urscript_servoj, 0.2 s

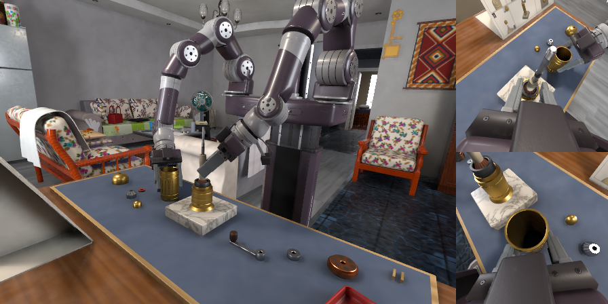R joints 18 41 72 56 92 44 -164, 451 -144 49, 37 61 -71, 86 -52 0, 55. L joints -8 11 84 62 104 34 -148, 463 19 149, 36 -60 -71, -86 -52 0, 36. Torso joints 793. Base. Camera 894 413 344, -78 -58 -25, -61 79 5
servoj([0.3159, 0.7213, 1.2518, 0.9745, 1.6023, 0.7732, -2.8645]) # right
rq_move(106) # right
servoj([-0.1446, 0.1923, 1.4646, 1.0853, 1.8157, 0.5871, -2.5806]) # left
rq_move(156) # left
set_torso([0.793])
set_base([0.000, 0.000, 0.0000])

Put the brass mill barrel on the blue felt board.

servoj([0.3142, 0.7285, 1.2511, 0.9680, 1.6061, 0.7714, -2.8651]) # right
rq_move(123) # right
servoj([-0.1538, 0.2097, 1.4627, 1.0651, 1.8255, 0.5836, -2.5789]) # left
set_base([0.000, 0.000, 0.0001])
